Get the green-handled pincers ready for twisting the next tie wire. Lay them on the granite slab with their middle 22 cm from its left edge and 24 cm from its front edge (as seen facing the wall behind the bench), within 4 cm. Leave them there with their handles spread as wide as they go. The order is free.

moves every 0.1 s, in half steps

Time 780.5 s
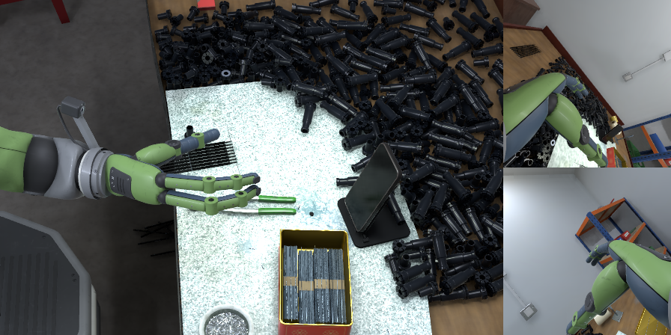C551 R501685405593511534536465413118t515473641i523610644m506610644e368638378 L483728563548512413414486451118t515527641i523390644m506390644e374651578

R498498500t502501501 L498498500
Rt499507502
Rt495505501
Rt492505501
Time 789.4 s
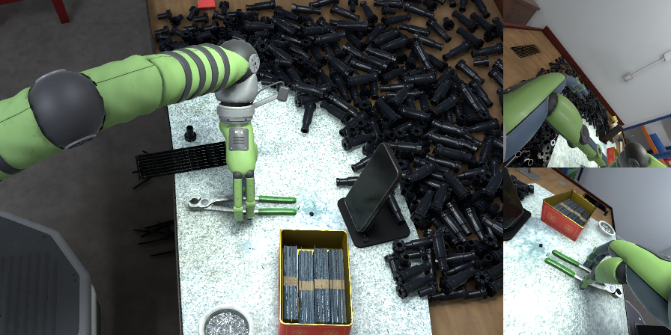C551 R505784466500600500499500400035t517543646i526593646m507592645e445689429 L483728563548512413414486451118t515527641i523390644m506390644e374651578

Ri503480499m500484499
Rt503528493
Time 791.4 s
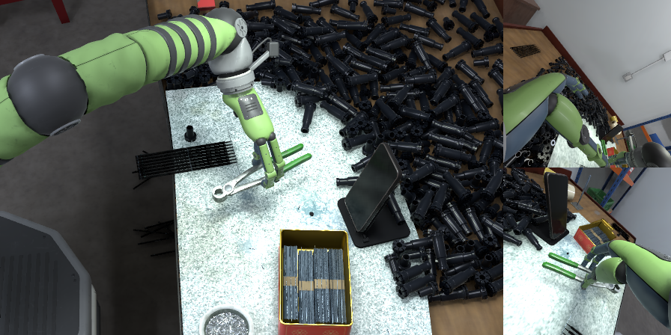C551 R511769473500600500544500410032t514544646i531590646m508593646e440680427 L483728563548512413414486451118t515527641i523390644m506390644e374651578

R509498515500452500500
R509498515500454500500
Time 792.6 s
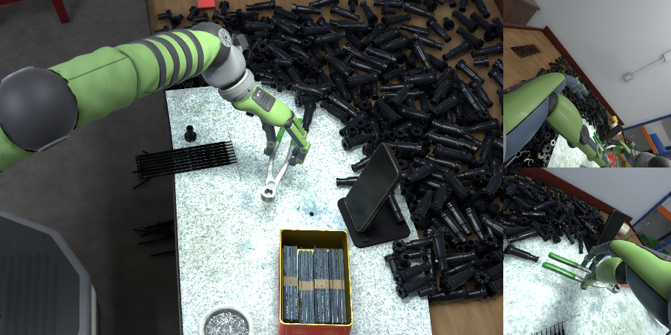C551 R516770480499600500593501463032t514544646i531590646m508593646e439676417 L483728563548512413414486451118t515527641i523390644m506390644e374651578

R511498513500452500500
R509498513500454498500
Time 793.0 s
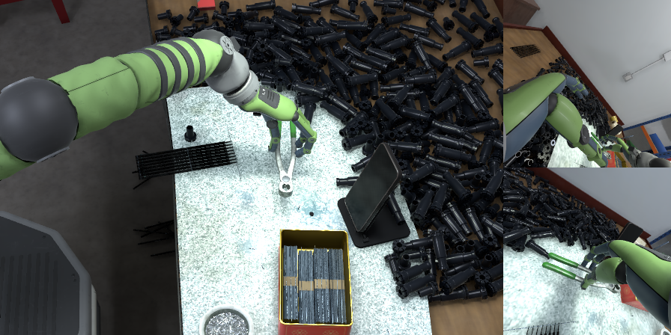C551 R518770483499600499599501487032t514544646i531590646m508593646e440676413 L483728563548512413414486451118t515527641i523390644m506390644e374651578

R511498513502454500500
R511498513502454500500
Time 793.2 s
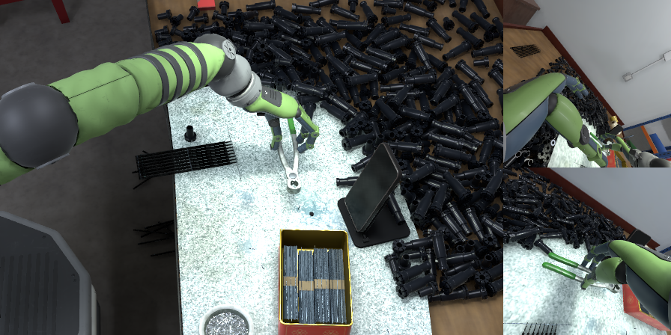C551 R518770484499600500600501499032t514544646i531590646m508593646e440677411 L483728563548512413414486451118t515527641i523390644m506390644e374651578

R511496513500452500500
R511498513500452498500
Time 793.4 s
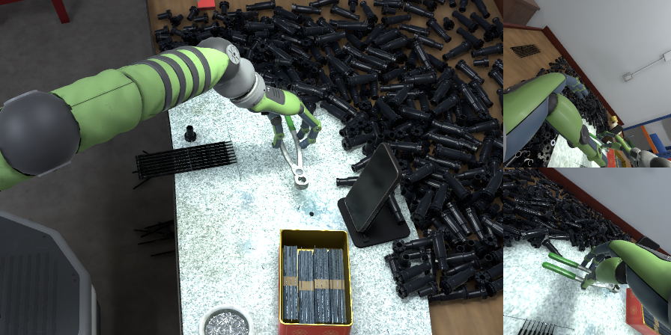C551 R519770485499600500600501508032t514544646i531590646m508593646e441678409 L483728563548512413414486451118t515527641i523390644m506390644e374651578

R511496513500452498500
R511500513502454498500
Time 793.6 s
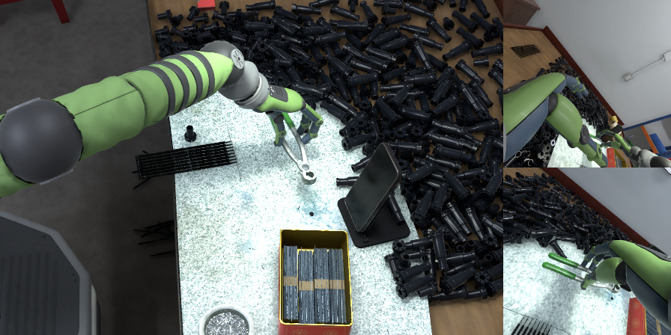C551 R520770486499600499598501521032t514544646i531590646m508593646e442680407 L483728563548512413414486451118t515527641i523390644m506390644e374651578

R513504515502456500500
R515512519502460500500
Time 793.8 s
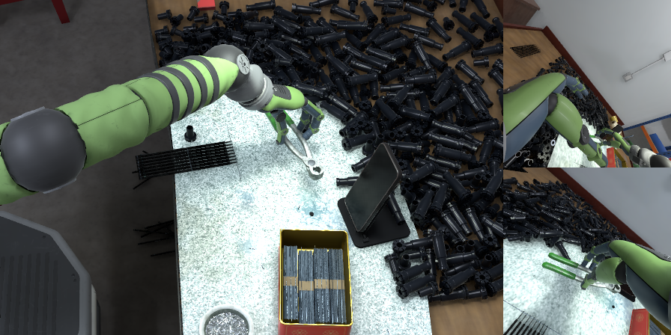C551 R521770487500600499594501533032t514544646i531590646m508593646e443682405 L483728563548512413414486451118t515527641i523390644m506390644e374651578

R518524525502462500500
R524534530502466500500
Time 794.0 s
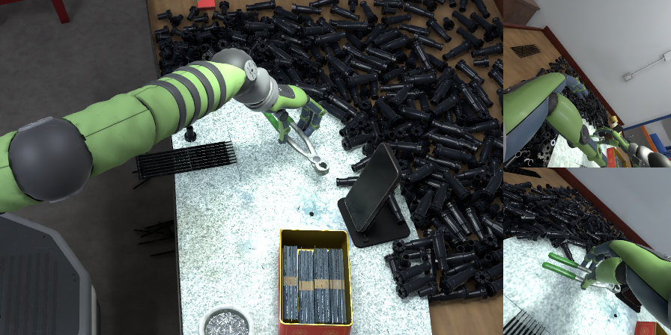C551 R523772489499600499589501545032t514544646i531590646m508593646e445686404 L483728563548512413414486451118t515527641i523390644m506390644e374651578

R524540530500472500500
R522536526500478498500
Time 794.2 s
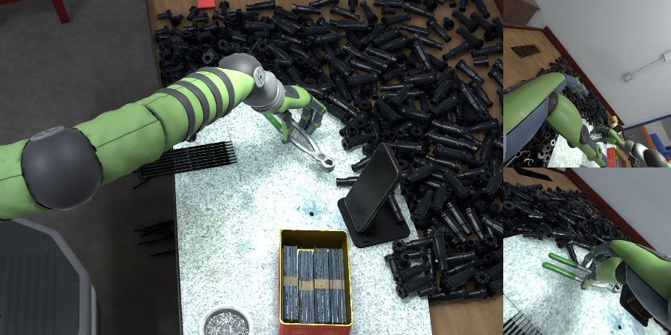C551 R525775491499600499585501552032t514544646i531590646m508593646e447691405 L483728563548512413414486451118t515527641i523390644m506390644e374651578

R513524519500484498500
hold
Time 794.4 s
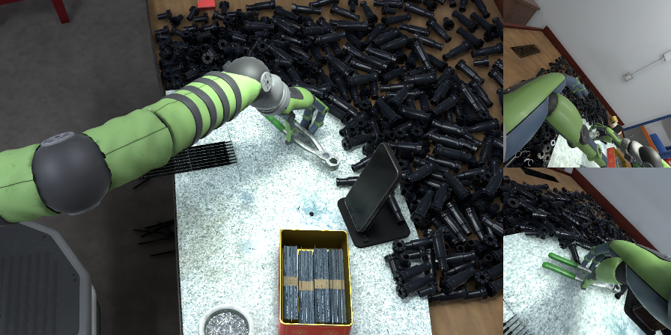C551 R526778493499600499582501557032t514544646i531590646m508593646e449694406 L483728563548512413414486451118t515527641i523390644m506390644e374651578

R502502502
hold
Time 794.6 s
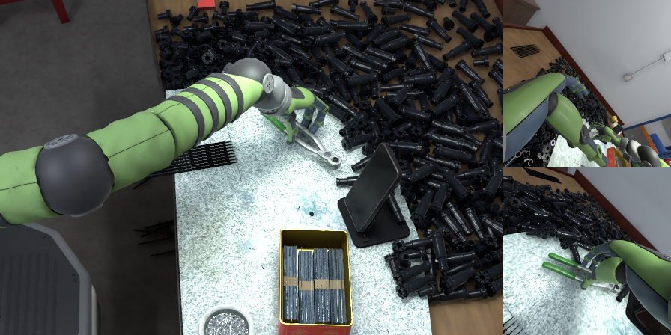C551 R527778494500600499581501558032t514544646i531590646m508593646e449695406 L483728563548512413414486451118t515527641i523390644m506390644e374651578

hold
hold
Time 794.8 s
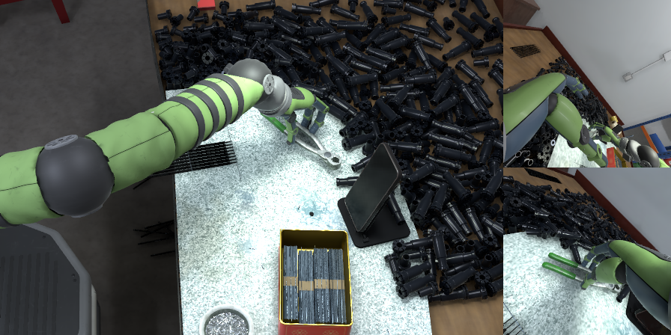C551 R527779494500600499581501558032t514544646i531590646m508593646e449696406 L483728563548512413414486451118t515527641i523390644m506390644e374651578

R498500500502508500500
R496502500502514500500
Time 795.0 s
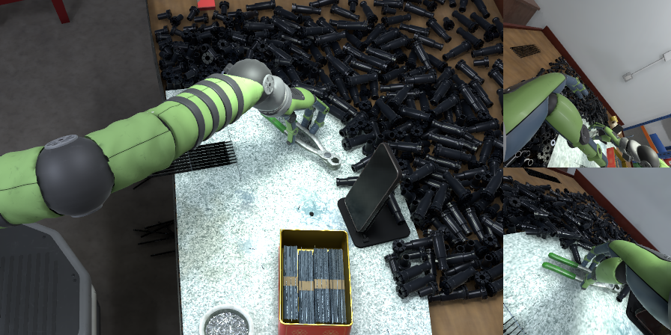C551 R527779494499600499582501557032t514544646i531590646m508593646e449696406 L483728563548512413414486451118t515527641i523390644m506390644e374651578

R496504500500518500500
R494506500500518500500
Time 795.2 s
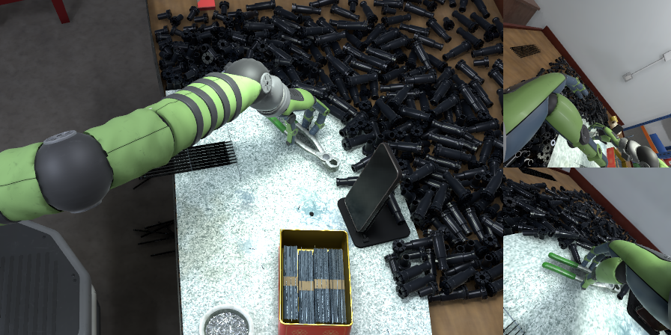C551 R526779494499600500585501553032t514544646i531590646m508593646e449695407 L483728563548512413414486451118t515527641i523390644m506390644e374651578

R496512500500516500500
R496518498
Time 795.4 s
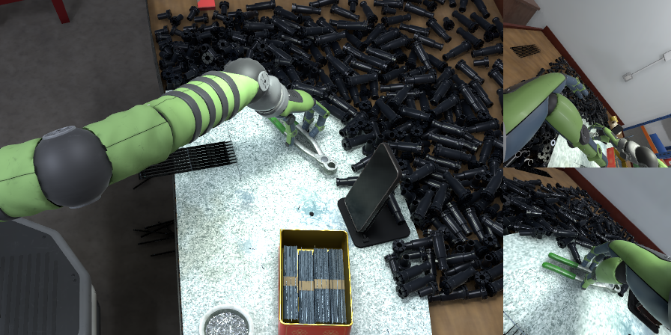C551 R526781494499600500587501549032t514544646i531590646m508593646e449694408 L483728563548512413414486451118t515527641i523390644m506390644e374651578

R498520500
R498522500
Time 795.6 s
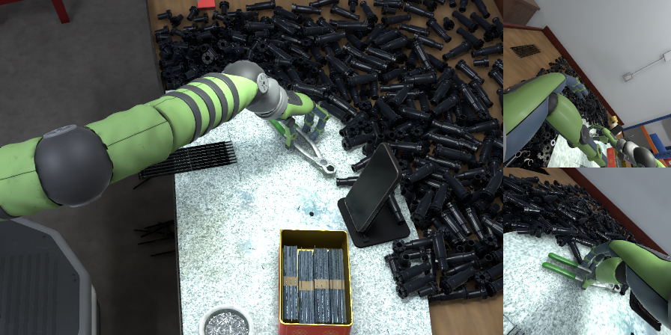C551 R526782494499600500588501548032t514544646i531590646m508593646e449694409 L483728563548512413414486451118t515527641i523390644m506390644e374651578

hold
hold
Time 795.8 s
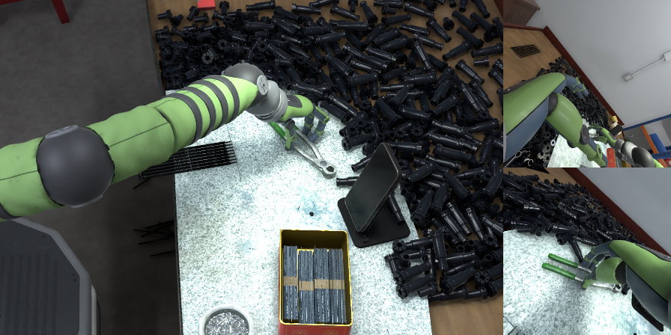C551 R526784494499600500588501548032t514544646i531590646m508593646e449695409 L483728563548512413414486451118t515527641i523390644m506390644e374651578

R498502498
hold
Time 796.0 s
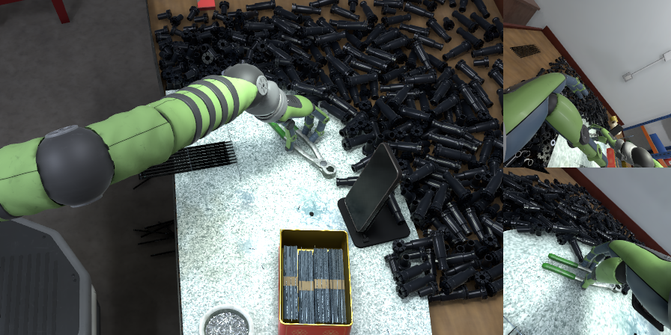C551 R526784494499600500588501548032t514544646i531590646m508593646e449695410 L483728563548512413414486451118t515527641i523390644m506390644e374651578

hold
Rt504499500i501511500m500513500
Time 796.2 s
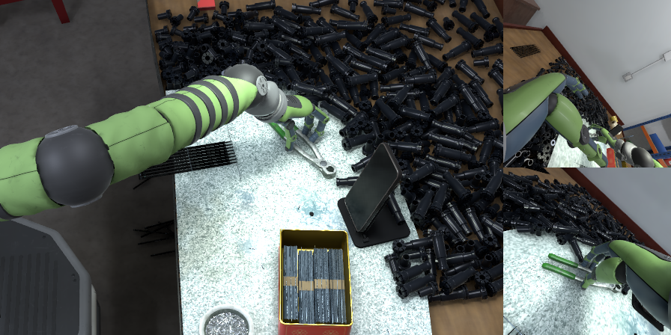C551 R526784494500600500588500548032t514544646i531590646m508593646e449695409 L483728563548512413414486451118t515527641i523390644m506390644e374651578

Rt507499500i501516498m501520499
Rt509499501i501520497m500520499
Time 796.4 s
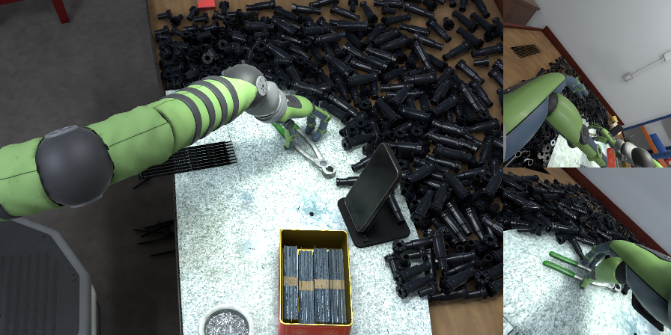C551 R526784494500600500588500548045t519544646i532601645m509606646e449695409 L483728563548512413414486451118t515527641i523390644m506390644e374651578

Ri501519496m501520498
Rt499500500i502512498m500515497
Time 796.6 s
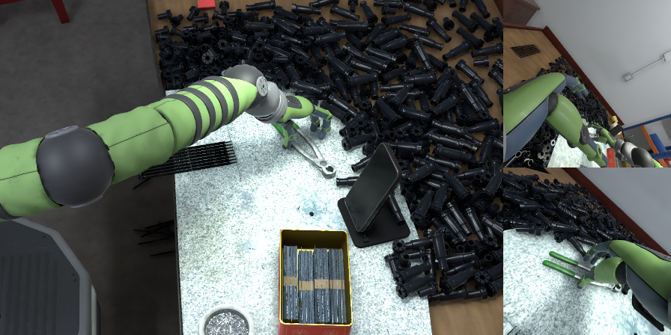C551 R526784494499600500588501548057t523543646i532613643m509617645e449695409 L483728563548512413414486451118t515527641i523390644m506390644e374651578

Rt492501499i502502501m500504499
Rt488502499i502490505m500491502
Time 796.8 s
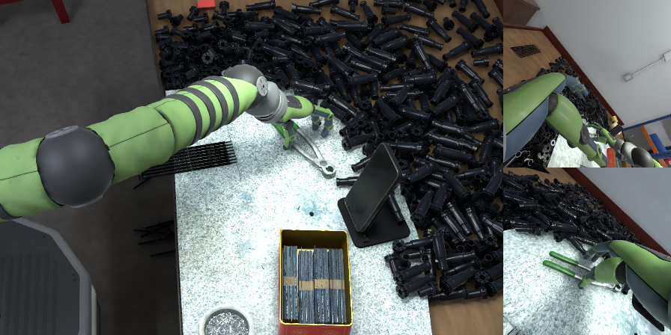C551 R526784494499600500588501548059t517544646i534614644m509621644e449695409 L483728563548512413414486451118t515527641i523390644m506390644e374651578

Rt488502499i502485505m500486503
Rt491502499i499487503m500489502
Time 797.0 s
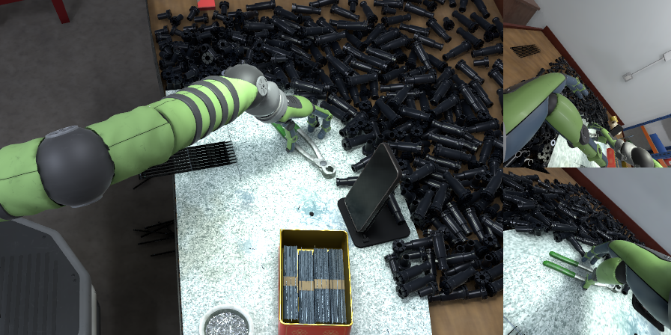C551 R526784494499600500588501548048t509545645i535604647m509612646e449695409 L483728563548512413414486451118t515527641i523390644m506390644e374651578

Rt498500500i498496500m500486501
Rt507499501i497503498m500486500
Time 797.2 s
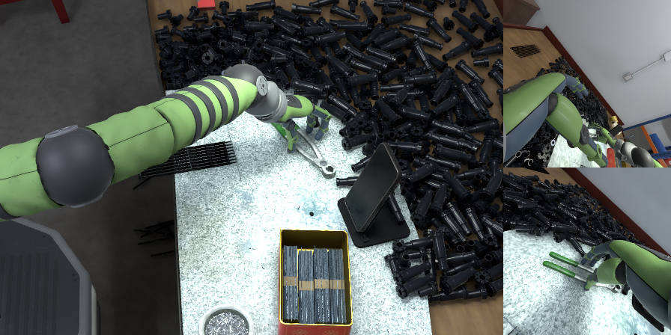C551 R526784494500600500588500548043t508545645i533602647m509605646e449695409 L483728563548512413414486451118t515527641i523390644m506390644e374651578

Rt512498501i497507496m499488500
Rt512499501i499503498m499494500
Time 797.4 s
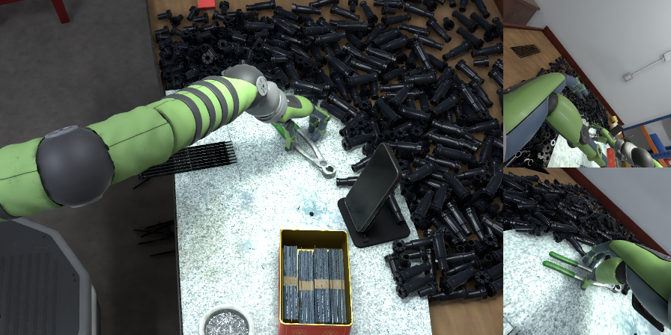C551 R526784494500600500588500548043t514544646i532605646m509599646e449695409 L483728563548512413414486451118t515527641i523390644m506390644e374651578

Rt504500500i501499500m499504500
R498498498500500500500t499501500m500513501
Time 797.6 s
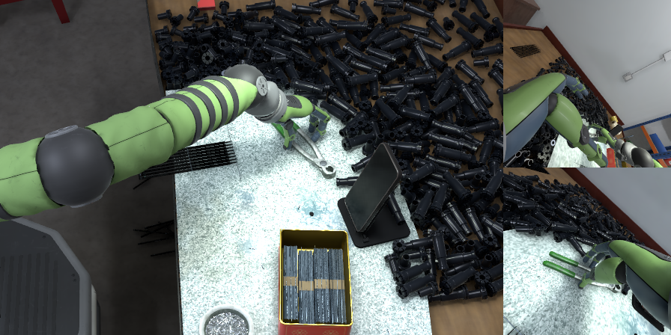C551 R526784494500600500588500548044t520543646i532606645m508598646e449695409 L483728563548512413414486451118t515527641i523390644m506390644e374651578

R496478496504500496500i501498501m500518499
R496458494509500491500t498500500m501520498
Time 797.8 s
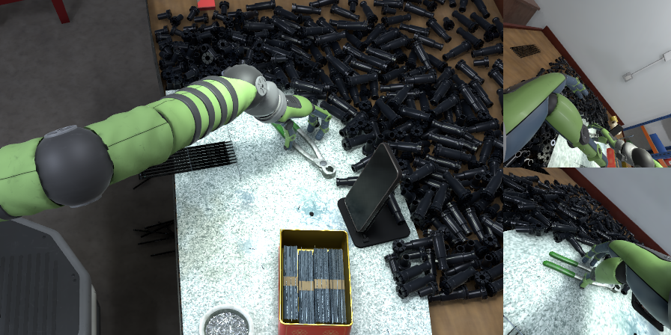C551 R526783494500600501588499548049t517544646i533604646m509612646e449694409 L483728563548512413414486451118t515527641i523390644m506390644e374651578

R496454500517498483500i499500501m500509498
R494462506524498476500i495502499m499496499
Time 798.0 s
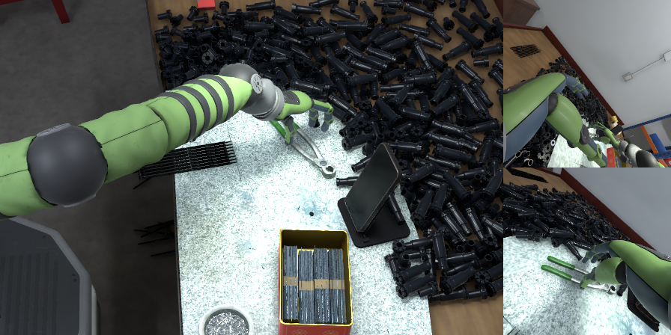C551 R526779494505600505587493548053t517544646i532604646m509618644e447691407 L483728563548512413414486451118t515527641i523390644m506390644e374651578

R491482513528498474500i493502499m498490500
R487496519530496472500i493502498m498491500e497500464
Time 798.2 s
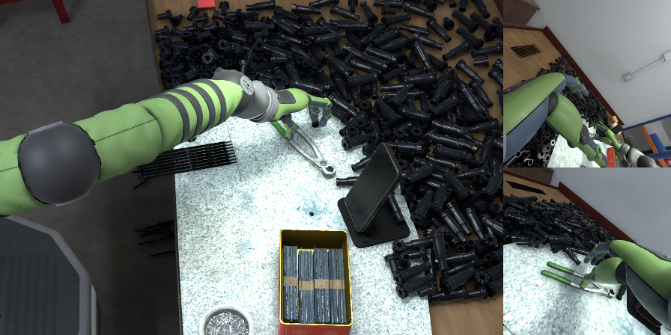C551 R526778495511599510587486548050t517544646i528606645m508612644e446688405 L483728563548512413414486451118t515527641i523390644m506390644e374651578

R484504523530496472500e514546441
R484506527532494470500i497501499e526586420
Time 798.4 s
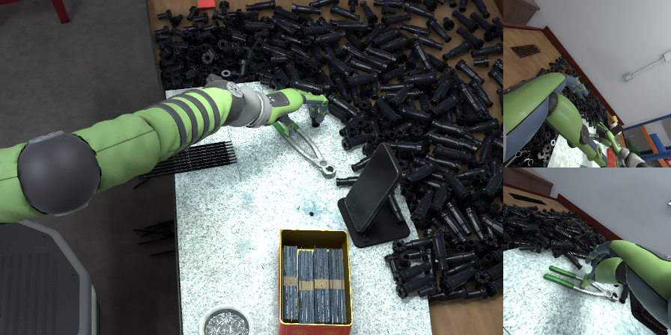C551 R525779497519596519584474547049t517544646i525606644m507608644e446689402 L483728563548512413414486451118t515527641i523390644m506390644e374651578

R486504527534496468500e530614414
R488500529536496467500
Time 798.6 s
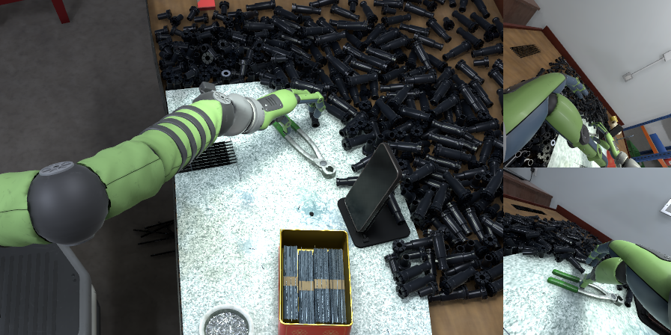C551 R525779500526593527581464546049t517544646i523607644m507608644e448696396 L483728563548512413414486451118t515527641i523390644m506390644e374651578

R490498527534496466500
R492498524532496470500
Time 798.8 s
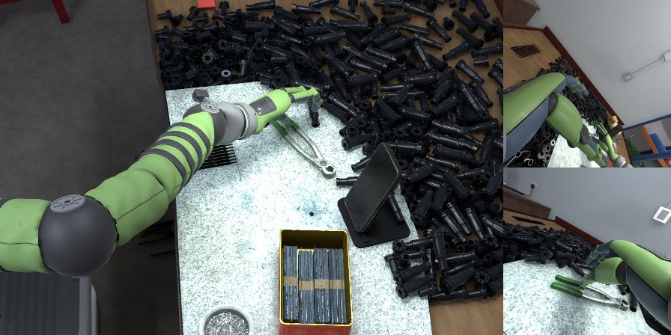C551 R524779503533587536577453543049t517544646i523607644m507608644e450706390 L483728563548512413414486451118t515527641i523390644m506390644e374651578

R495502520528498474500m500499499
R495508514522498479500
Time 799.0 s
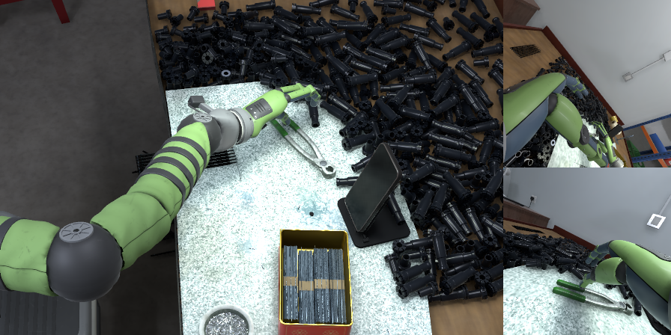C551 R524779505538582542574445540048t517544646i523607644m506607644e451716386 L483728563548512413414486451118t515527641i523390644m506390644e374651578

R495518510515500485500
R498526504
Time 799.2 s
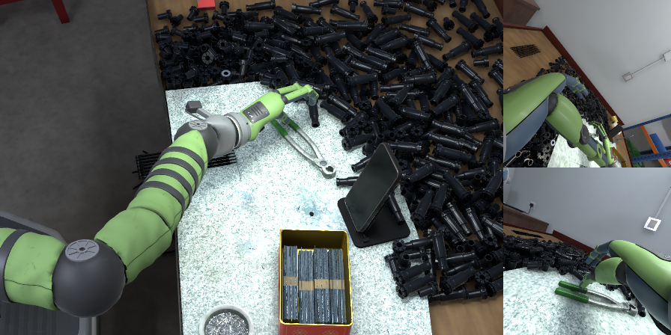C551 R524780506542579545571441538048t517544646i523607644m506607643e452723384 L483728563548512413414486451118t515527641i523390644m506390644e374651578

R496530500
R489528491
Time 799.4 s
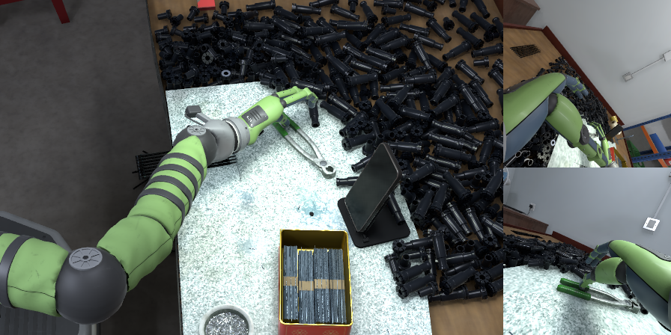C551 R524782506542578546571440537048t517544646i523607644m506607643e452727383 L483728563548512413414486451118t515527641i523390644m506390644e374651578

R477520480e494530475
R464512465e487518459
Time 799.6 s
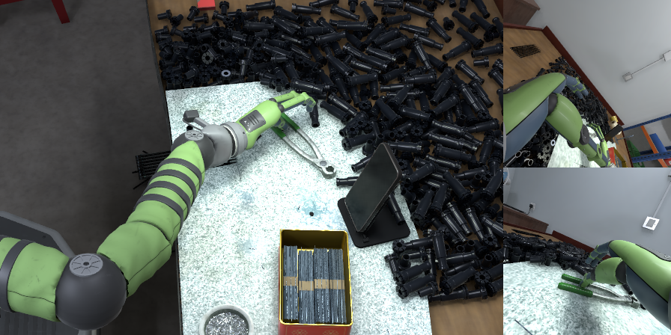C551 R523784504543578546571440537048t517544646i523607644m506607643e452729382 L483728563548512413414486451118t515527641i523390644m506390644e374651578

R455504455
R452502444
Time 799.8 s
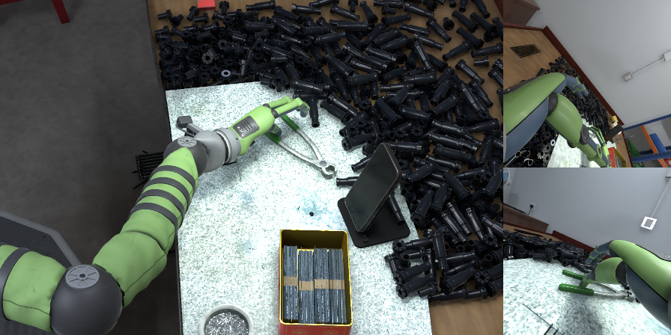C551 R519785501543578546571440537048t517544646i523607644m506607643e450730378 L483728563548512413414486451118t515527641i523390644m506390644e374651578

R454496441
R462490441t499500500
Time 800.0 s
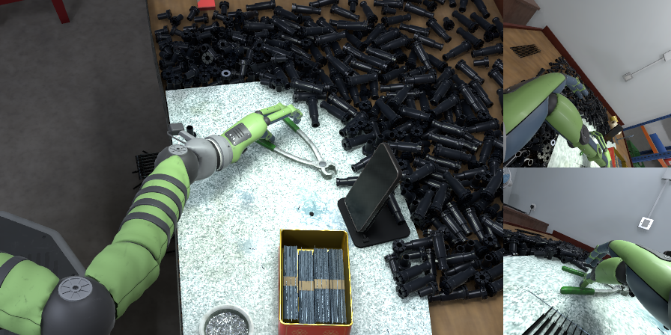C551 R516784497543578546571439537048t517544646i523607644m506607643e449730374 L483728563548512413414486451118t515527641i523390644m506390644e374651578

R473476454
R484456473
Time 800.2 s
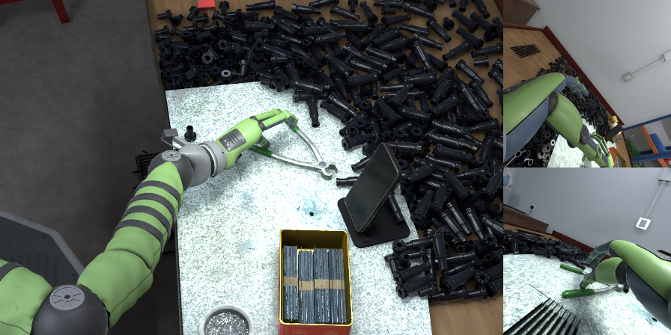C551 R514783493543578546571439537048t516544646i523607644m506607643e447728370 L483728563548512413414486451118t515527641i523390644m506390644e374651578

R493438489e491446489
R496430498t500499500e494444500
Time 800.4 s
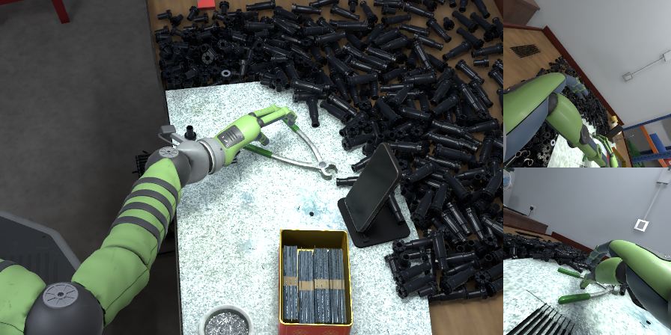C551 R514778492543578546571440537048t516544646i523607644m506607643e446724368 L483728563548512413414486451118t515527641i523390644m506390644e374651578

R498438500
R498456500
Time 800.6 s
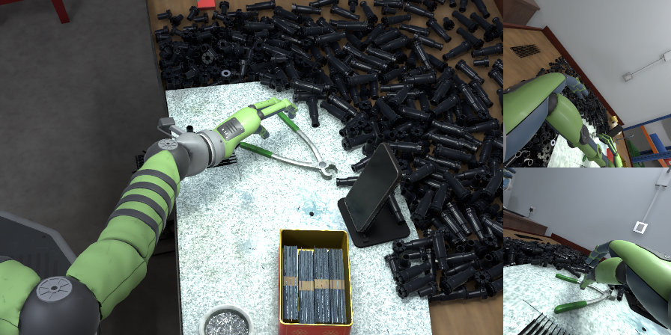C551 R514774492543578546571440537048t516544646i523607644m506607643e446720368 L483728563548512413414486451118t515527641i523390644m506390644e374651578

Rt501500500
hold
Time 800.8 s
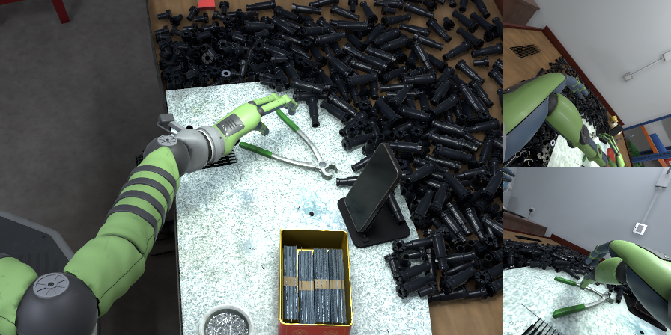C551 R514772492543578546571440537049t516544646i523607644m506607643e445718368 L483728563548512413414486451118t515527641i523390644m506390644e374651578

hold
hold
R484482493t499480501i500472500m500479501
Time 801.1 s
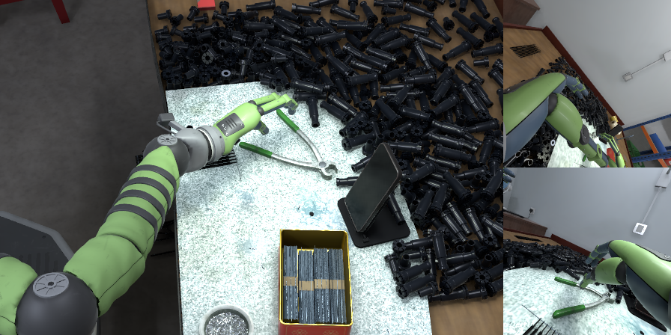C551 R514772492542578546571440537048t517544646i523607644m506607643e445718368 L483728563548512413414486451118t515527641i523390644m506390644e374651578

R469466484t499455499i500478500m500478500
R446442470t499453497i500489499m500488500
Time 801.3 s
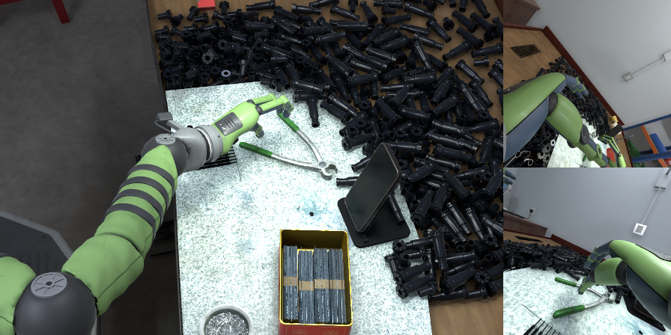C551 R513771492542578546571440537045t516534647i523592645m506596644e445716367 L483728563548512413414486451118t515527641i523390644m506390644e374651578

R429428459502500500500t499464498i500510500m500505500
R416424440504504500500t499475497i500516500m500514500e444434436
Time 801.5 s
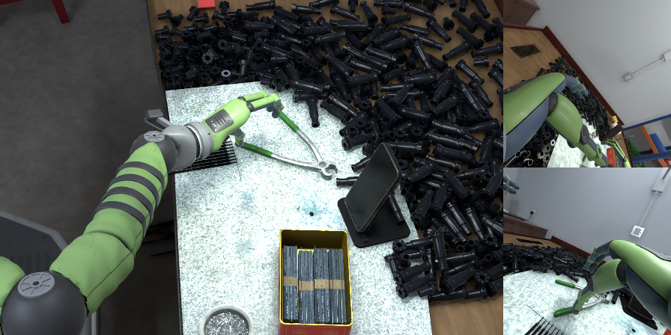C551 R509767490543578546571440537073t516501645i523588644m506588644e442711364 L483728563548512413414486451118t515527641i523390644m506390644e374651578

R409430425508508501500t500485500i500517500m500517500e433444421
R406442407512514503500t500481496i500515500m500515500e424462410
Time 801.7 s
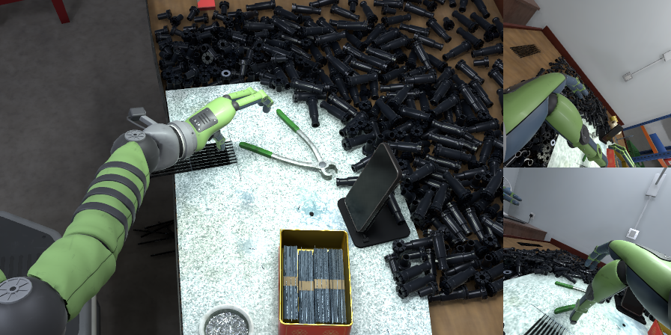C551 R501760484543577547571439535101t515485645i523601644m507601644e437706359 L483728563548512413414486451118t515527641i523390644m506390644e374651578

R407454395516518503500t500487496e417476404
R408460387518522503500e409486399
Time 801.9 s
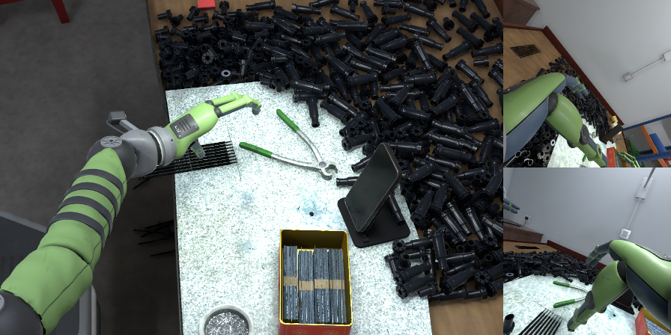C551 R494756477545576548573438529118t515475642i523610644m507609644e431704351 L483728563548512413414486451118t515527641i523390644m506390644e374651578

R410466383520522503500e399490399
R410466383520524503500e393490404
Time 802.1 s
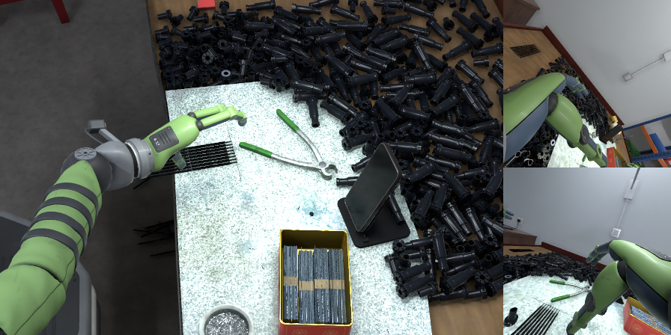C551 R488753468547574549575438522118t515472641i523611644m507610644e424703344 L483728563548512413414486451118t515527641i523390644m506390644e374651578

R419470394518520505500e394492416
R443478424512516503500
